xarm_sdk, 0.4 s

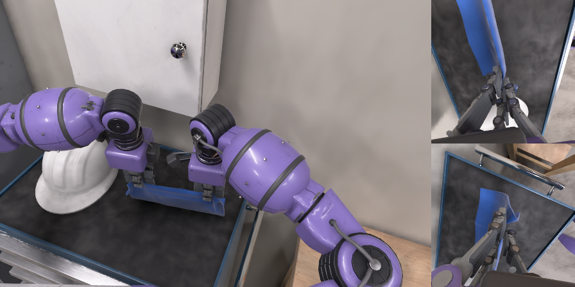R 593 -74 1117, 14 2 -99, -98 -17 -14, 2. L 562 102 1117, 15 3 -99, -97 -17 -15, 0. Camera 112 -208 1740, 72 19 -67, 33 -94 8
right.set_servo_cartesian([592.8, -74.0, 1116.7, -171.8, -0.2, -80.3])
right.set_gripper_position(16)
left.set_servo_cartesian([561.9, 102.0, 1117.1, -171.5, 0.0, -80.1])
left.set_gripper_position(0)

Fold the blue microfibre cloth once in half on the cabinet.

right.set_servo_cartesian([557.2, -73.8, 1147.9, -171.8, -0.2, -80.3])
right.set_gripper_position(38)
left.set_servo_cartesian([527.7, 103.0, 1147.7, -171.7, 0.1, -80.2])
